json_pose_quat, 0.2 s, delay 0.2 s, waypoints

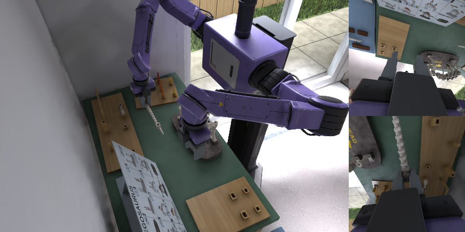R 469 -82 1014, 0 0 -100, 100 1 0, 17. L 459 319 1151, 0 0 -100, 0 -100 0, 40. Base. Camera 707 721 1822, -29 -61 -74, -89 46 -4
{"right": {"position": [0.469, -0.082, 1.014], "rotation": [0.002, 0.702, 0.712, 0.000], "gripper": 0.017}, "left": {"position": [0.459, 0.319, 1.151], "rotation": [0.001, -1.000, -0.001, 0.000], "gripper": 0.040}, "base": [0.000, 0.000, 0.000]}

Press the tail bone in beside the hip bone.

{"right": {"position": [0.420, -0.009, 1.019], "rotation": [-0.002, 0.714, 0.700, -0.002], "gripper": 0.000}, "left": {"position": [0.459, 0.320, 1.151], "rotation": [-0.001, -1.000, -0.003, 0.002]}, "base": [0.000, 0.000, 0.001]}
